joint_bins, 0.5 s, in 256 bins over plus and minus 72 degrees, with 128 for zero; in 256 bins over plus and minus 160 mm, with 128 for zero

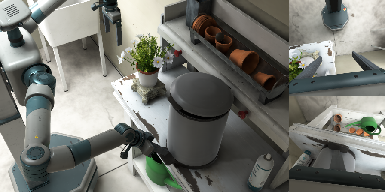R joints 74 115 -82 119 -107 42 -166, 432 -696 73, 65 -17 -74, 6 98 -17, 0. L joints 112 10 -81 92 -67 101 -94, 521 -44 259, 0 0 -100, 0 100 0, 128. Torso joints 657. Camera -55 -1361 1280, 35 60 -72, 86 -51 0

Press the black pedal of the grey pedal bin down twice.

128 128 125 128 125 125 130 1 128 128 128 128 128 128 128 255 128
